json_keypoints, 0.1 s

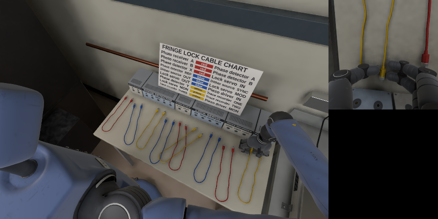R 635 -603 4, 0 -3 -100, -5 100 -3, 16, tips 0 -20 158, 15 18 160, -15 18 160. Base. Camera 135 -369 1001, 45 31 -84, 47 -88 -7
{"arm": {"points": [634.9, -599.7, 124.0, 635.9, -620.8, 4.6, 634.2, -585.3, 3.6], "thumb": [0.0, -19.7, 158.3], "index": [15.2, 18.5, 160.0], "middle": [-15.2, 18.5, 160.0]}, "base": [0.0, 0.0, 0.000]}

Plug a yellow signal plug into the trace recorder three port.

{"arm": {"points": [634.9, -599.7, 123.9, 635.8, -619.9, 4.5, 634.2, -586.1, 3.5], "thumb": [0.0, -17.1, 158.3], "index": [15.2, 16.0, 159.9], "middle": [-15.2, 16.0, 159.9]}}
